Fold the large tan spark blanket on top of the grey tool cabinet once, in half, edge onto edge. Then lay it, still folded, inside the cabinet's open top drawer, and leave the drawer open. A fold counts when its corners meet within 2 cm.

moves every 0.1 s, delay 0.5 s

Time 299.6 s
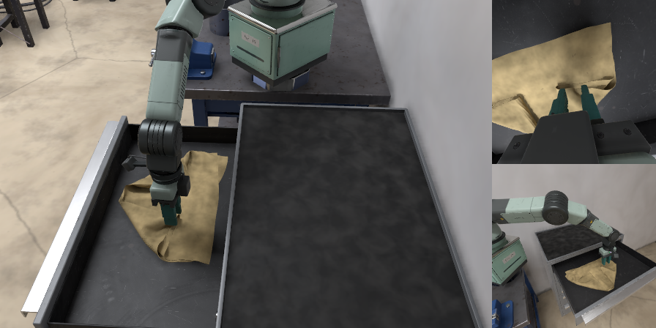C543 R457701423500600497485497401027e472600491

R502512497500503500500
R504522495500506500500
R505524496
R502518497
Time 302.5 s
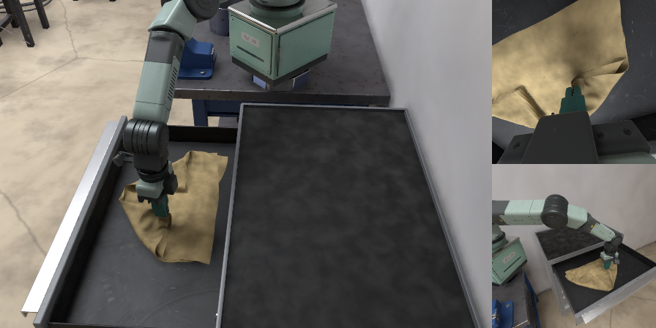C543 R450703426500600500477500403002e469603493

R496494497498507502500
R492488495496514504500
R490485494495518505500
R490486494495518504500
R489488493494518504500
R487489492493518504500
R487493492493517504500
R486494490493517504500
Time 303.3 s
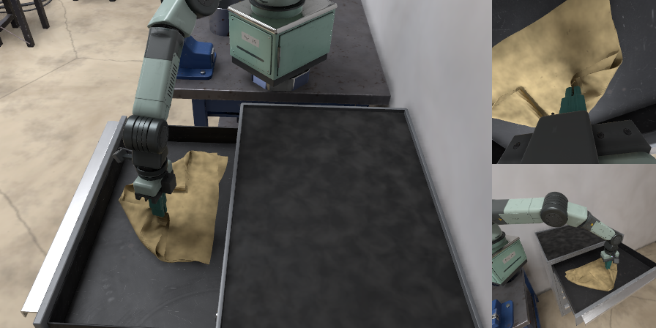C543 R449701424497600497468497405002e469599493

R486496490493517504500
R486497490492517504500
R485499490492517504500
R486501490492517503500
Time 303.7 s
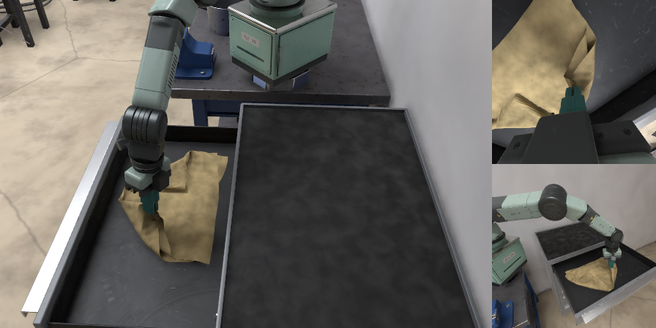C543 R444696422490599490445487417002e470594493

R486504489491516503500
R486506489489516503500
R486508488489516503500
R487509488489515503500
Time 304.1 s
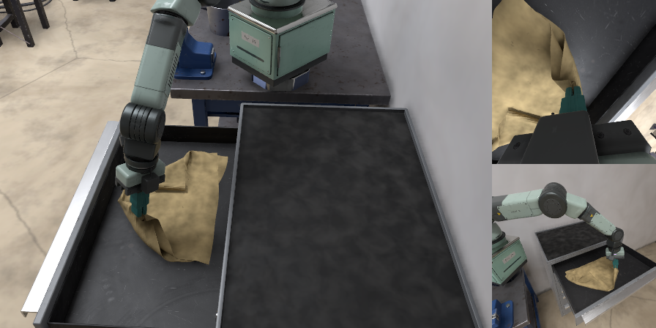C543 R438694418482597484428475435002e472592492

R487511489489515503500
R487511488489515503500
R486515487489514502500
R486518486489512501500
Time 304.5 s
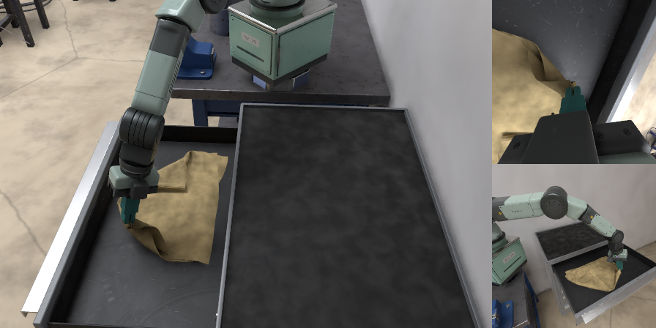C543 R432695413473593476416465458002e475595490

R485521487490511501500
R487522488491510501500
R492515492494507501500
hold
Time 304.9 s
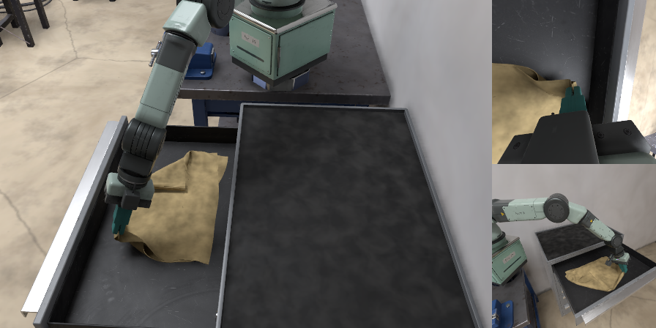C543 R427699408464588469411458483002e479602487

hold
hold
hold
hold
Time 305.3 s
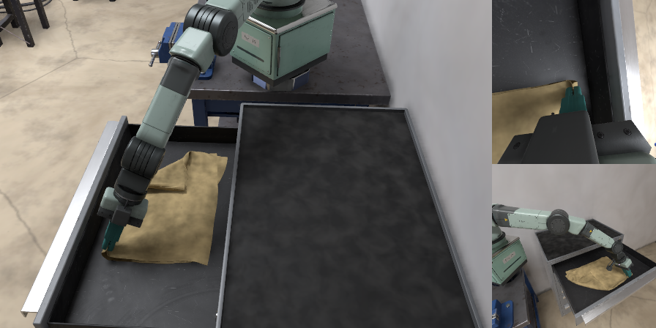C543 R421708403458583464410456503002e480620488

R500498500500500500525
R500496500
R500495500
R502493501
R509486506
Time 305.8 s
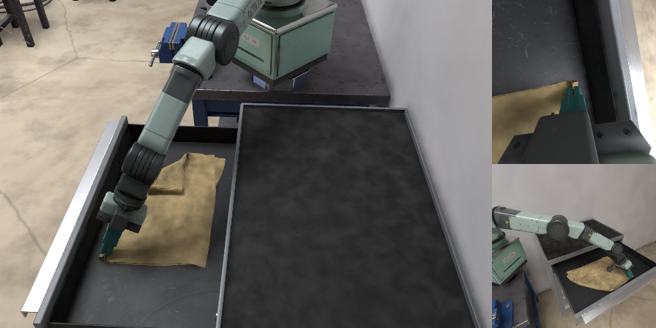C543 R420709402456582463411455507002e480624489

R517478513
R525479523503501496500
R531486532506501492500e504445501
R536493538509502488500
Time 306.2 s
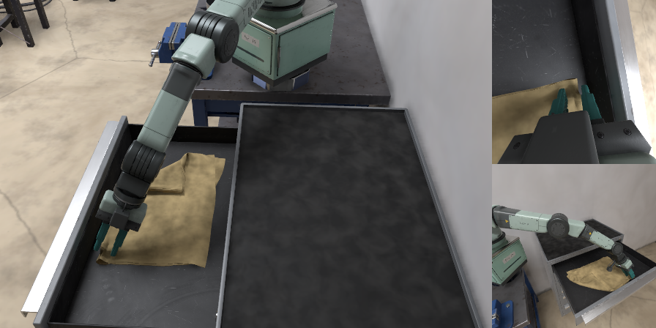C543 R420707402456582463411455507027e480622488

R539497542511502486500
R540500543513502484500
R540501543513502484500
R540501543512502484500
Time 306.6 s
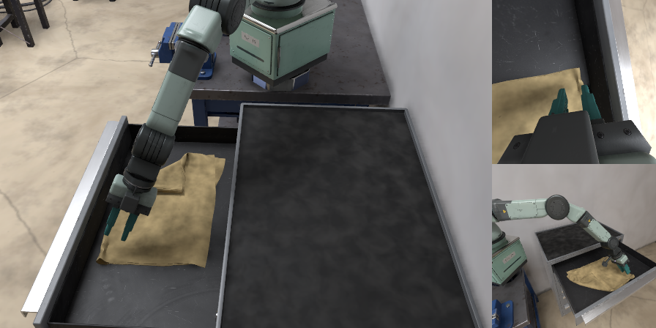C543 R426700407457583464410457506027e485602485

R540502543512502484500
R538505543512502485500
R536509541511501487500
R528517536507501491500
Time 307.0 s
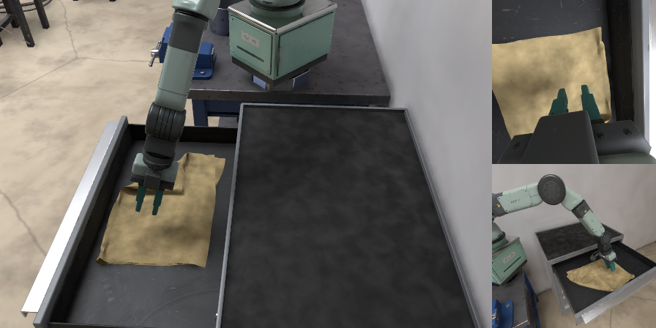C543 R444698426475595479403475504027e482584488

R519524529
R512527522501500498500
R508523515
R505516508
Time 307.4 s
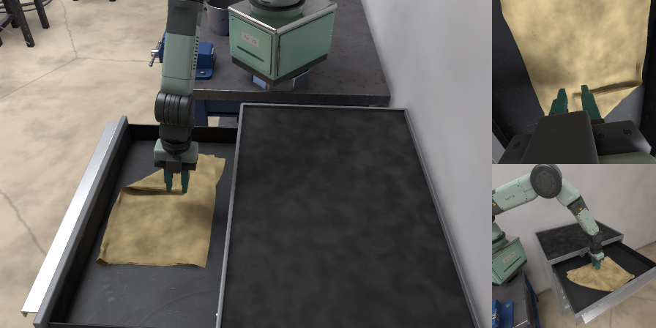C543 R459700444494600495400494504027e478576493

R505510503
R508504499
R513502499
R514499499
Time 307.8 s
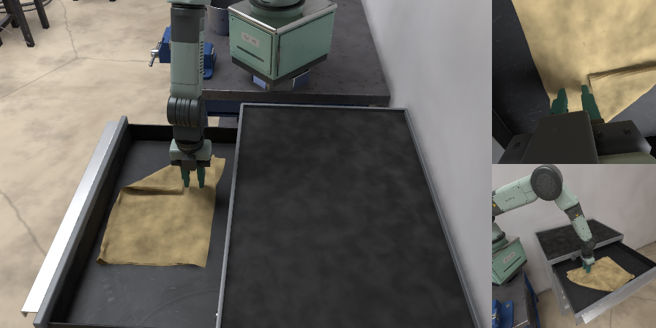C543 R466709455500600500400500504027e476578494

R511495500500501500500
R504489499500505500500
R495483498500511500500
R489479496500516500500
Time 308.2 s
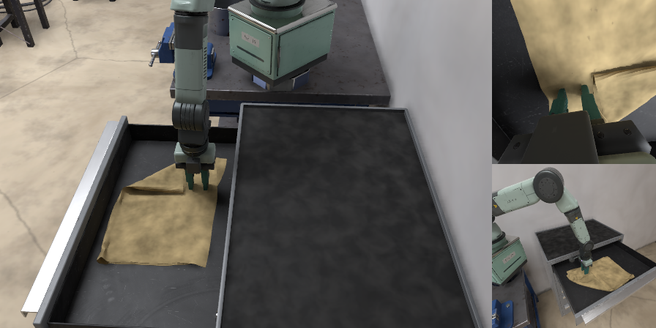C543 R469712456500600500400500504027e477580492

R487479495500518500500
R488485495500519500500
R491492497501520500500
R494496498501520499500
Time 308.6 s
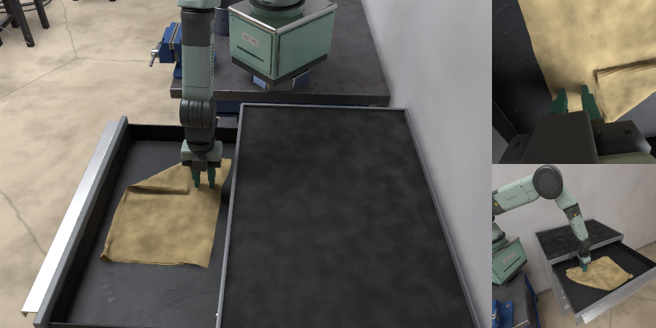C543 R472710456500600500400500507027e480578491

R495497497500520500500
R494498498500520500500
R495498497500520500500
R494499498500520500500e499501500
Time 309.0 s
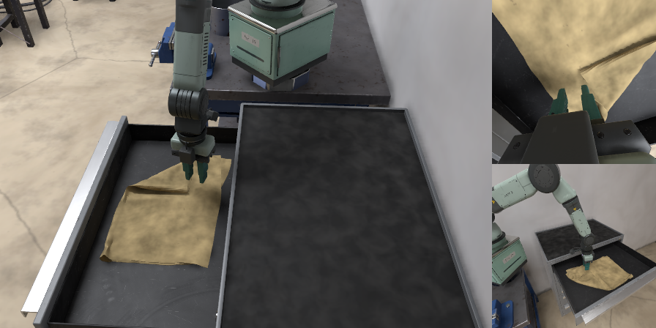C543 R467702454500600500406500534027e480572494

R494499498500520500500
R493499498500519500500
R494499497500519500500
R494499498500520500500
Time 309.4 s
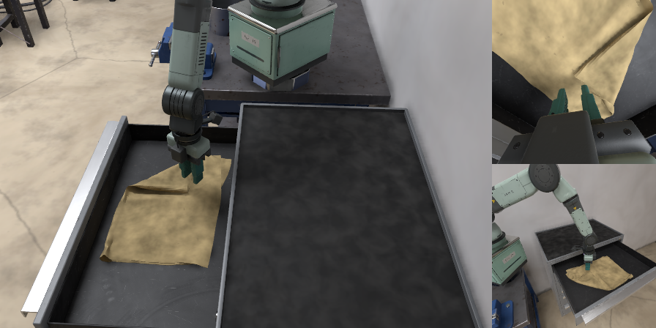C543 R465701453500600500420500560027e481572493

R493499498500520500500
R493499497500520500500
R494499497500520500500
R494499498500520500500
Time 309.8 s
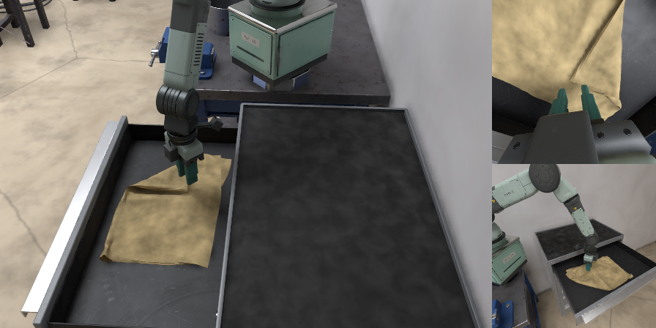C543 R463700453501600500437500578027e482573493

R494499498500520500500
R493500498500520500500
R493500498500519500500
R496499499500512500500
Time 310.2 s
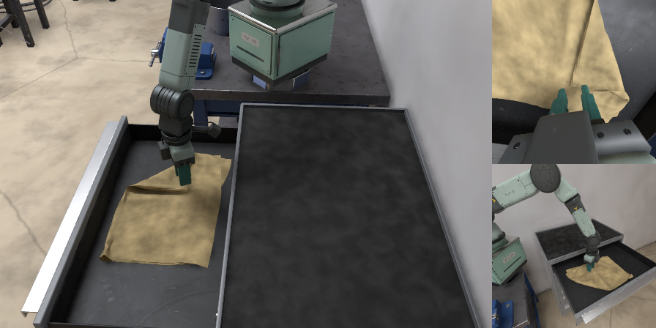C543 R460700452501600500462500592027e483574492

R499499499
hold
hold
R498513501500502501495
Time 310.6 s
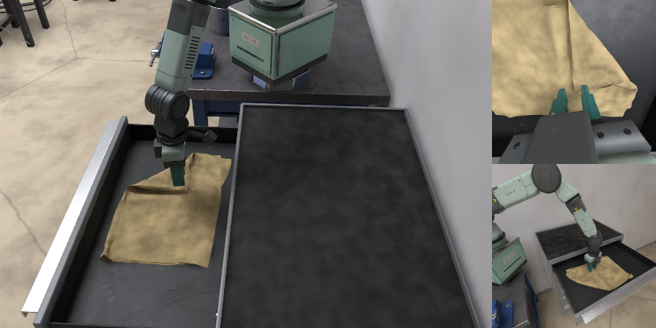C543 R457700451501600500494500600027e484575491

R498525502500504500500
R499528503500503500500
R499519500
R500513499
R501510500
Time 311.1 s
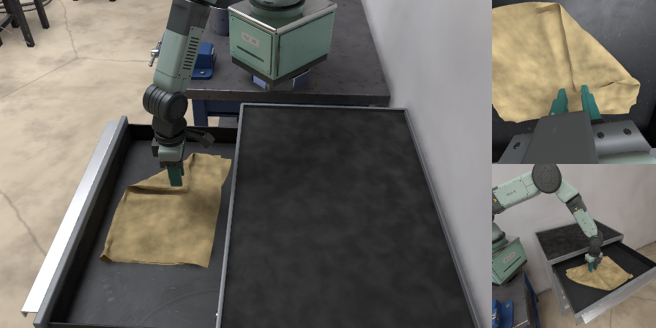C543 R457699451501600500501500600027e485575490

R500505500
hold
hold
hold
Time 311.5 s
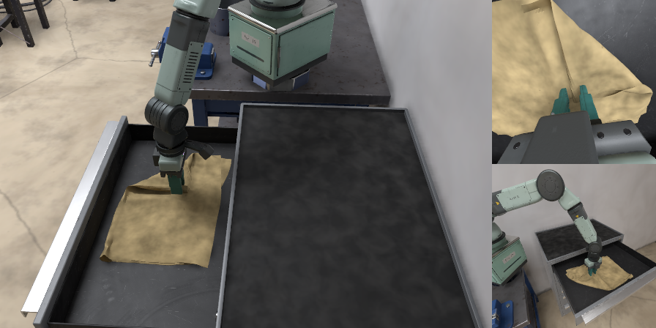C543 R456709451500600500505500600022e484583488

R500500501500500500490
R500500502500500500490
R500500502500500500490
R500500501500500500494
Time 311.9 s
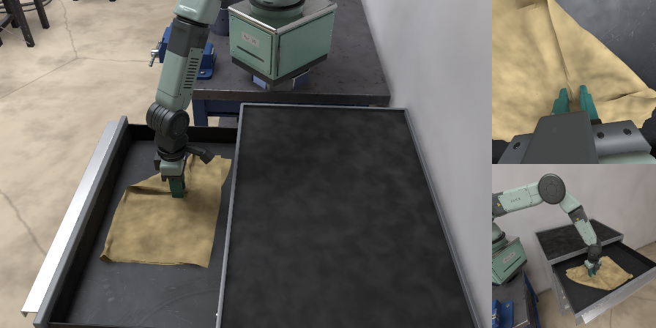C543 R456711451500600500505500600022e483585488

R500500502500500500494
hold
R500500502
R500499502
R499495503
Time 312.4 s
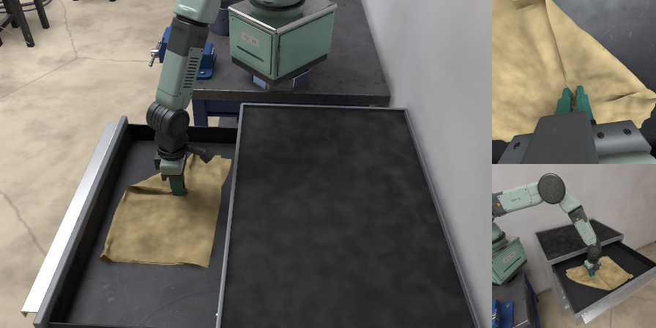C543 R456711452500600500505500600007e483584488

R497490504
R495483506
R493479508
R495485506
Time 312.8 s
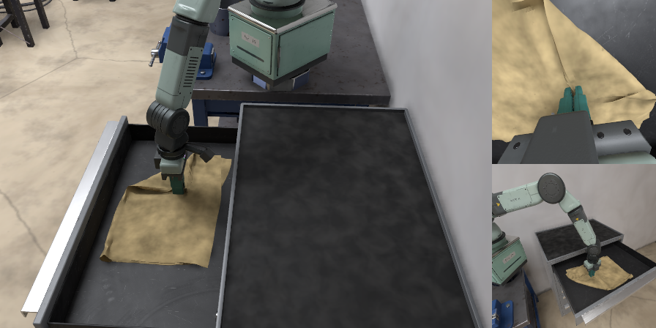C543 R456711452500600500505500600007e483584488

hold
hold
hold
R496493503500492501500
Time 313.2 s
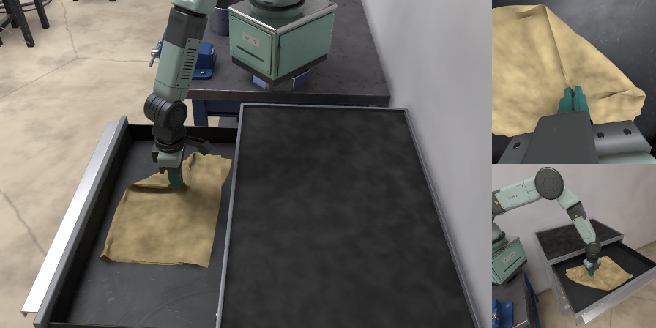C543 R455706454500600500505500600007e482580489

R492485506501485503500
R490481508501481503500
R491481509501480503500
R490484511501481503500
R490487511502482504500
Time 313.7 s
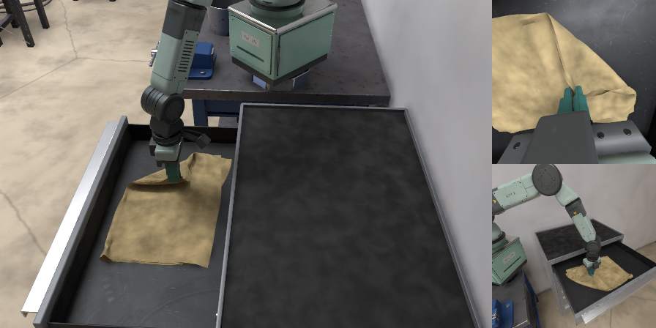C543 R454703456500600500504500600007e482577491

R489490512502481505495
R489493512503481505500
R488495513503481505500
R488496512503481505500
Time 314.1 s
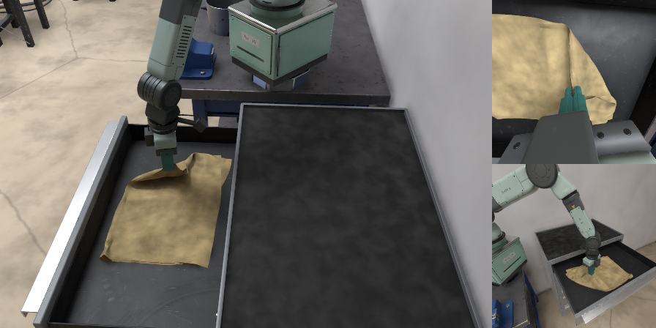C543 R450696459496600500477499597003e481570494

R488497513503481506500
R488499513503481506500
R488502514504482506500
R488504515505482505500
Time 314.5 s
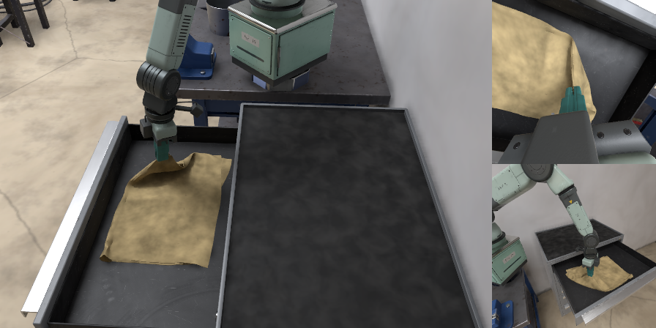C543 R446692463490599501455494589002e481566496

R488506515505482505500
R487508516505482506500
R488510515506482506500
R488511514506482506500
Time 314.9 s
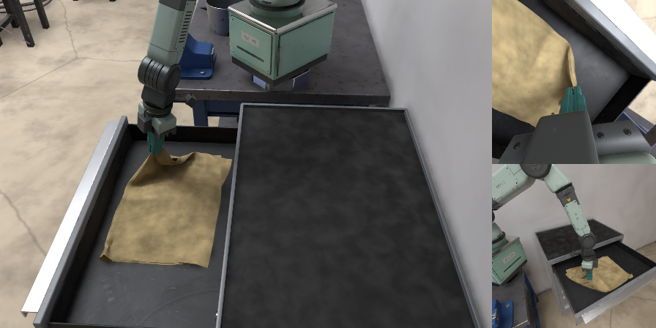C543 R440691469481598501431485571002e481563497

R489513515506482506500
R489514515505483506500
R490518515505486505500
R489522516505487504500
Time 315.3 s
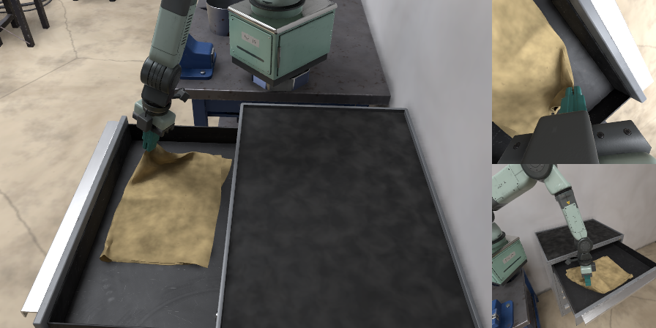C543 R435694475473596502417475550002e482565496

R489524515505488503500
R490522514505489503500
R494514508503493502500
R498506503501497501500
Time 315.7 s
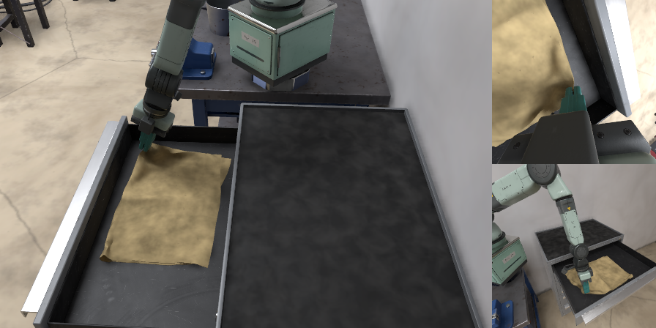C543 R430699481464593502410465526002e485570492

hold
hold
R500498500500500500521
R500497500
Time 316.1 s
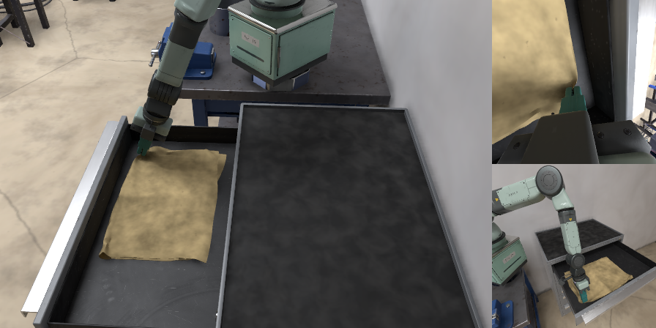C543 R426709487460592502409460509002e486581488

R500496501
R502495500
R508487499
R517479498500500499500
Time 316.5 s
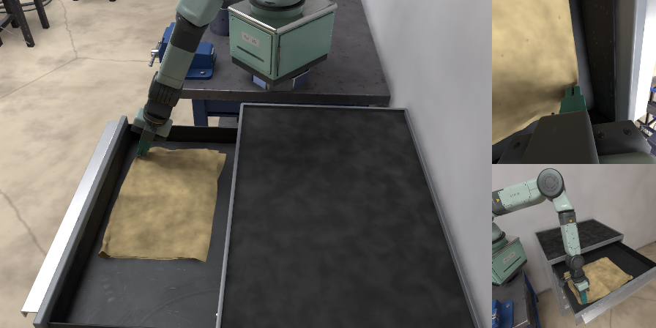C543 R426709487460591502409460508002e487583487

R528479498500500495500
R536486497500499489500
R542493497500499485500
R544497496499498482500
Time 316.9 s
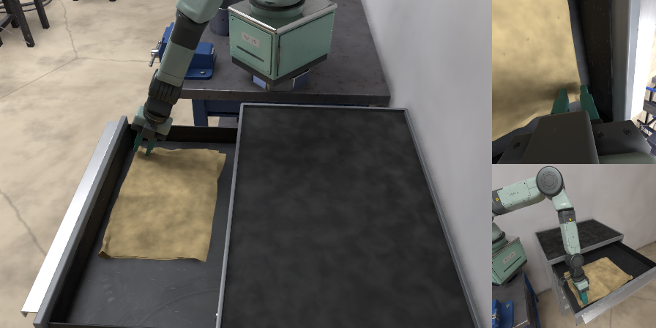C543 R426707487460591502409460508023e487581487

R546499496499498481500
R544499496499499482500
R543502496499499485500
R539505497500499489500
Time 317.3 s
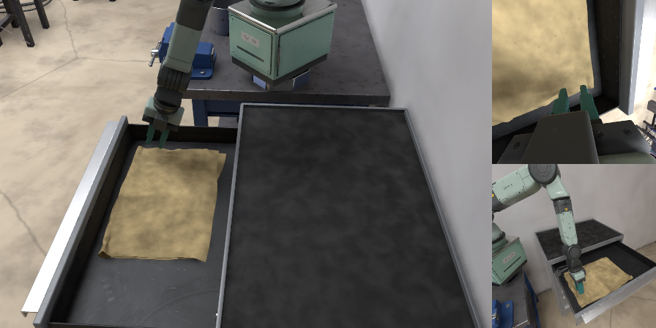C543 R438700486469595502405469507023e488570491

R536508497500499494500
R531508498
R519506499
hold
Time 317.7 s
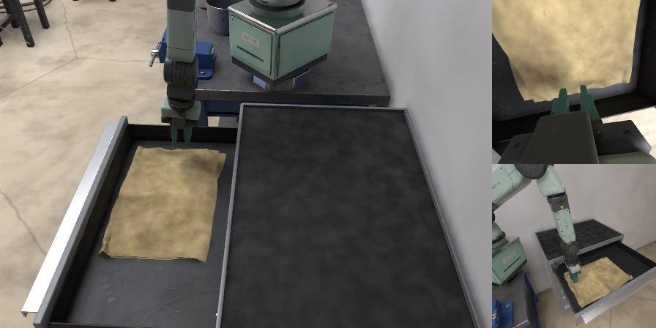C543 R457700485493600500400493505023e475562502

hold
hold
R502510503
R504519505
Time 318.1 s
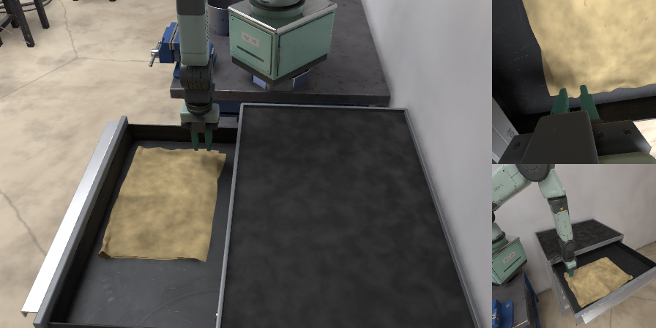C543 R471703484500600500400500504023e476564501

R504521505
R502516502
R500511501
R500508500
hold
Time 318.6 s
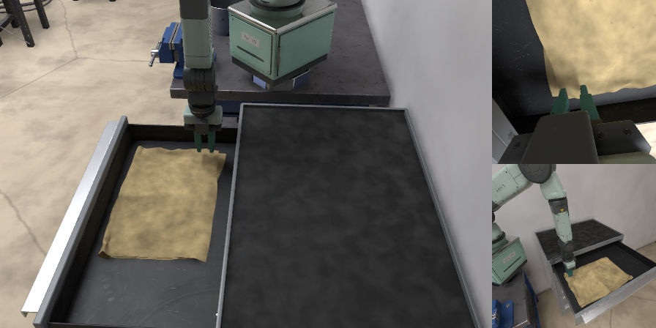C543 R471704484500600500400500504023e477565499

hold
R500502500
hold
R499502500500500500490
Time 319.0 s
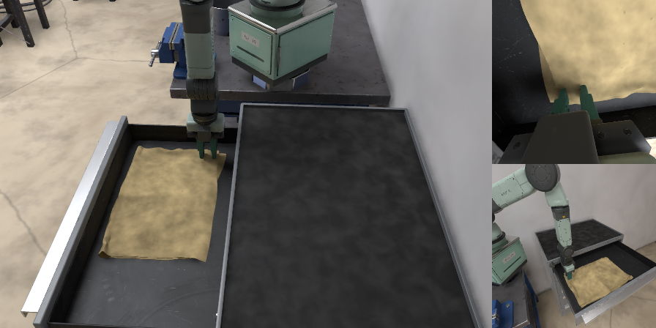C543 R472712486500600500400500504023e478571495

R499502500500500500490
R498501500500500500490
R498502500500500500493
R498502500500500500493
R498501500500500500495
R498502500
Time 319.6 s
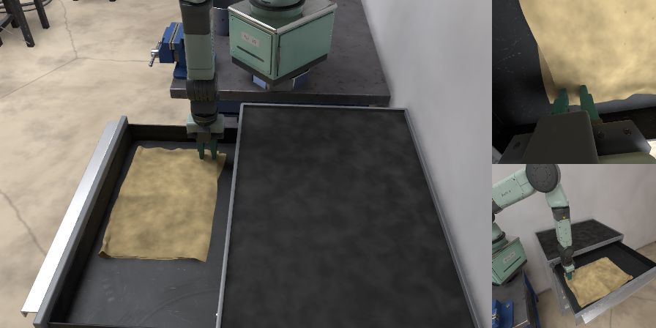C543 R472712486500600500400500504023e478572495

R497502501
R498497501
R498490500
R498480499
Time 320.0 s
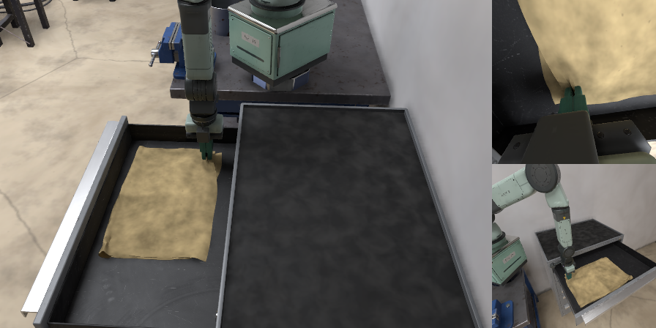C543 R472712485500600501400500504005e477572496

R498472499500500500495
R499474499
R500486499
hold
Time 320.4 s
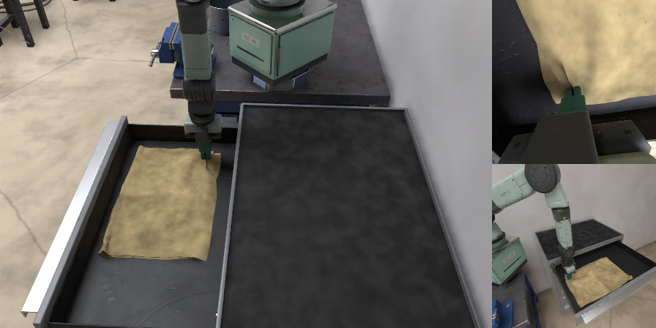C543 R471712486500600501400500504003e476572496

hold
hold
hold
hold
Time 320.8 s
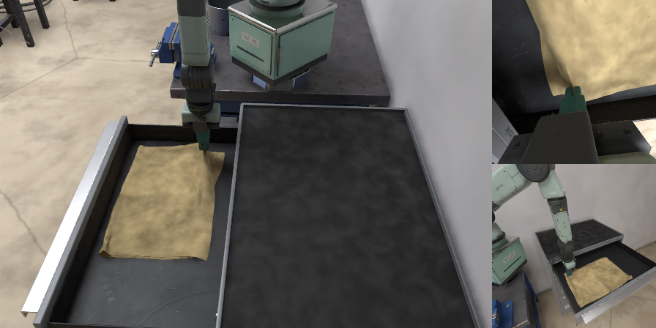C543 R470702485500600500400500504003e476563501

R504503499
R508506498500501499500
R508511498
R506514499500500499500
R505516500
R504516500
